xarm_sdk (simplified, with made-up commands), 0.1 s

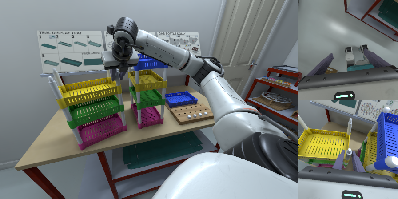R 582 -373 354, 66 -24 -71, -35 -94 0, 30. L 281 117 232, 0 0 -100, 0 -100 0, 128. Base. Head -51 30. Camera 127 -70 529, 55 -67 -50, -77 -63 0
right.set_servo_cartesian([582.5, -373.3, 353.9, -179.9, -45.0, -20.3])
right.set_gripper_position(202)
left.set_servo_cartesian([281.3, 117.2, 231.9, 180.0, 0.0, 0.0])
left.set_gripper_position(850)
base.move(0.0, 0.0, 0.0)
head.move(-50.7, 30.0)

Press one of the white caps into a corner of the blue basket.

right.set_servo_cartesian([578.7, -371.9, 357.9, -179.9, -45.0, -20.3])
base.move(0.2, 0.0, 0.0)
